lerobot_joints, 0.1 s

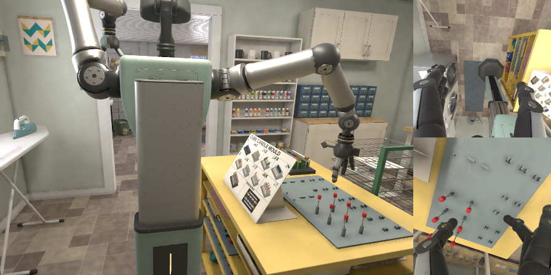R joints 60 136 -108 91 -49 19 108, -42 -753 1010, 1 -2 -100, 52 -85 2, 87, tips 0 -56 146, 23 103 129, 0 48 147, -23 100 131. L joints 160 18 -145 85 -83 65 -143, 504 223 1438, 0 0 -100, 0 -100 0, 126, tips 0 76 145, 23 -74 147, 0 -74 147, -23 -74 147. Torso joints 863. Base. Camera -876 39 1432, 94 -22 -26, -22 -98 3
{"right_j1.pos": 60.4, "right_j2.pos": 135.7, "right_j3.pos": -107.7, "right_j4.pos": 91.2, "right_j5.pos": -48.8, "right_j6.pos": 18.8, "right_j7.pos": 108.1, "right_grip.pos": 69, "right_thumb_x.pos": 0.0, "right_thumb_y.pos": -56.5, "right_thumb_z.pos": 145.6, "right_index_x.pos": 23.0, "right_index_y.pos": 102.7, "right_index_z.pos": 129.0, "right_middle_x.pos": 0.0, "right_middle_y.pos": 48.1, "right_middle_z.pos": 146.9, "right_ring_x.pos": -23.0, "right_ring_y.pos": 100.2, "right_ring_z.pos": 131.4, "left_j1.pos": 159.6, "left_j2.pos": 17.8, "left_j3.pos": -145.3, "left_j4.pos": 85.0, "left_j5.pos": -82.8, "left_j6.pos": 64.7, "left_j7.pos": -142.6, "left_grip.pos": 100, "left_thumb_x.pos": 0.0, "left_thumb_y.pos": 75.7, "left_thumb_z.pos": 144.9, "left_index_x.pos": 23.0, "left_index_y.pos": -74.1, "left_index_z.pos": 146.5, "left_middle_x.pos": 0.0, "left_middle_y.pos": -74.1, "left_middle_z.pos": 146.5, "left_ring_x.pos": -23.0, "left_ring_y.pos": -74.1, "left_ring_z.pos": 146.5, "t1.pos": 863.5, "forward.pos": 0.0, "left.pos": 0.0, "turn_left.pos": 0.0}

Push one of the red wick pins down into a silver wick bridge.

{"right_j1.pos": 62.2, "right_j2.pos": 138.2, "right_j3.pos": -112.0, "right_j4.pos": 93.8, "right_j5.pos": -46.7, "right_j6.pos": 16.9, "right_j7.pos": 107.7, "right_grip.pos": 56, "right_thumb_x.pos": 0.0, "right_thumb_y.pos": -49.0, "right_thumb_z.pos": 144.6, "right_index_x.pos": 23.0, "right_index_y.pos": 102.3, "right_index_z.pos": 129.5, "right_middle_x.pos": 0.0, "right_middle_y.pos": 37.1, "right_middle_z.pos": 145.9, "right_ring_x.pos": -23.0, "right_ring_y.pos": 102.8, "right_ring_z.pos": 129.3, "left_j1.pos": 159.6, "left_j2.pos": 17.7, "left_j3.pos": -145.3, "left_j4.pos": 85.0, "left_j5.pos": -82.8, "left_j6.pos": 64.8, "left_j7.pos": -142.6, "left_grip.pos": 100, "left_thumb_x.pos": 0.0, "left_thumb_y.pos": 75.7, "left_thumb_z.pos": 144.9, "left_index_x.pos": 23.0, "left_index_y.pos": -74.1, "left_index_z.pos": 146.5, "left_middle_x.pos": 0.0, "left_middle_y.pos": -74.1, "left_middle_z.pos": 146.5, "left_ring_x.pos": -23.0, "left_ring_y.pos": -74.1, "left_ring_z.pos": 146.5, "t1.pos": 863.5, "forward.pos": 0.1, "left.pos": 0.0, "turn_left.pos": 0.0}
